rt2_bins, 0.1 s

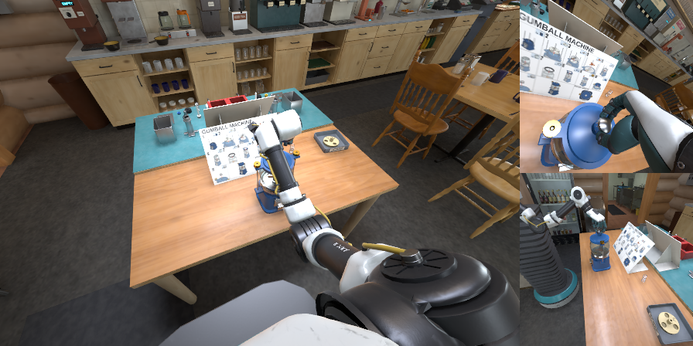R 558 -344 320, 0 1 -100, 86 -50 0, 23, tips 15 27 124, 24 65 126, 7 65 125, -10 43 56, -22 42 51. Base. Head -25 48. Camera 63 -36 839, 61 -28 -74, -42 -91 0

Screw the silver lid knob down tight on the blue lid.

0 128 128 128 128 128 88 233 128 128 128 128 128 128 128 128 128 128 128 128 128 128 128 128 128 128 128 128
